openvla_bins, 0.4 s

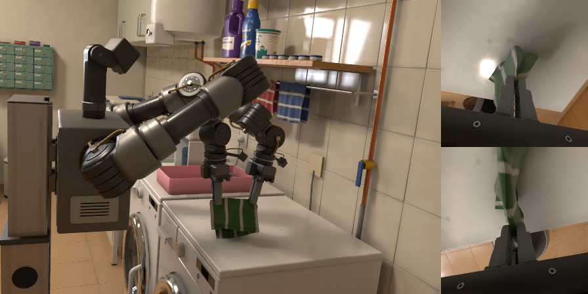R -10 163 1328, 3 97 22, 37 20 -91, 9. L 102 165 1364, -25 96 11, 37 20 -91, 4. Base. Camera 1375, 8 -98 -18

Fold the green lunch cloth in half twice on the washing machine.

129 128 126 128 128 128 11 130 127 126 128 128 128 15 128 128 128
